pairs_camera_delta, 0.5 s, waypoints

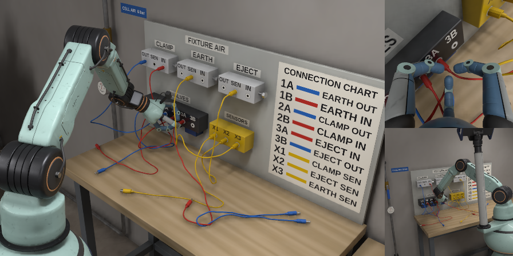R -55 -14 1656, 76 43 49, -26 89 -38, 20, tips 0 -18 133, 16 9 133, -16 9 133. Base. Camera 880, 0 -89 -46

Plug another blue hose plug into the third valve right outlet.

position x=-33 y=-7 z=-35 rotation rx=-0.4 ry=-0.7 rz=+0.3 grip=+1 thumb thumb_x=+0 thumb_y=+0 thumb_z=+0 index index_x=+1 index_y=+0 index_z=+0 middle middle_x=+0 middle_y=+0 middle_z=+0 | base forward=+0 left=+0 turn_left=+0.0
